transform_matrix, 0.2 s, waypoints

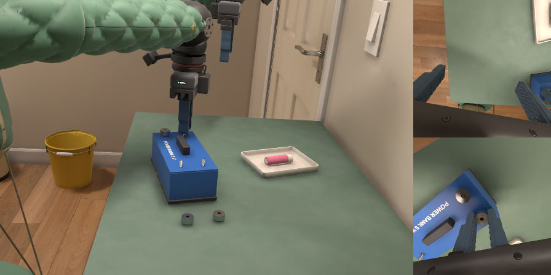R 690 -124 88, 0 0 -100, 4 100 0, 18. L 751 96 208, 0 0 -100, 0 -100 0, 110. Camera 811 -984 416, -8 92 -38, 99 11 7
right matrix: -0.999 0.040 0.001 0.690 0.040 0.999 -0.003 -0.124 -0.001 -0.003 -1.000 0.088; gripper: 0.018
left matrix: 1.000 0.000 -0.002 0.751 0.000 -1.000 0.002 0.096 -0.002 -0.002 -1.000 0.208; gripper: 0.110

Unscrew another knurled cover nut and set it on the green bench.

right matrix: -0.916 -0.402 0.001 0.689 -0.402 0.916 -0.001 -0.124 -0.001 -0.002 -1.000 0.089; gripper: 0.009
left matrix: 1.000 0.000 -0.002 0.751 0.000 -1.000 0.003 0.095 -0.002 -0.003 -1.000 0.208
